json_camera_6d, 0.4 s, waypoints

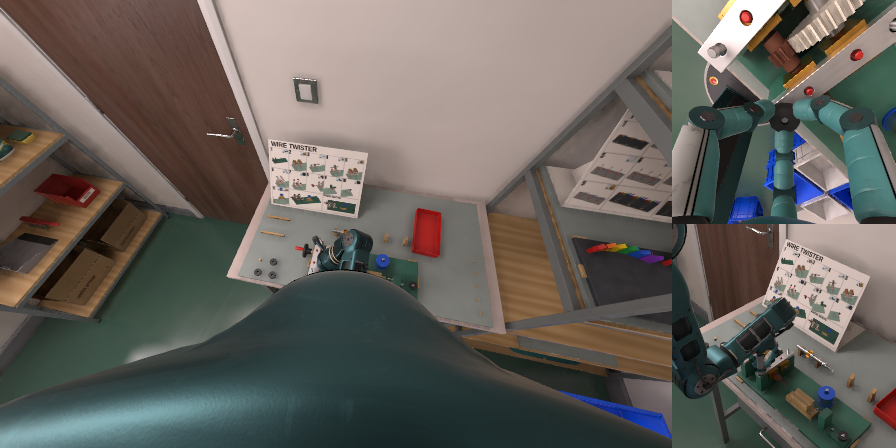R -12 175 806, 0 50 87, 99 -11 7, 21, tips 0 -19 151, 16 9 151, -17 10 152. Base. Camera 912, 0 -50 -87
{"arm": {"position": [-0.012, 0.175, 0.806], "rotation": [-0.127, -0.859, 0.495, 0.992, -0.109, 0.065], "gripper": 0.021, "thumb": [0.000, -0.019, 0.151], "index": [0.016, 0.009, 0.151], "middle": [-0.017, 0.010, 0.152]}, "base": [0.000, 0.000, 0.000]}

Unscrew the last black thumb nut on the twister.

{"arm": {"position": [-0.009, 0.174, 0.805], "rotation": [-0.136, -0.858, 0.494, 0.991, -0.117, 0.070], "gripper": 0.000, "thumb": [0.000, -0.012, 0.147], "index": [0.006, 0.004, 0.145], "middle": [-0.006, 0.004, 0.146]}, "base": [0.000, 0.000, 0.000]}
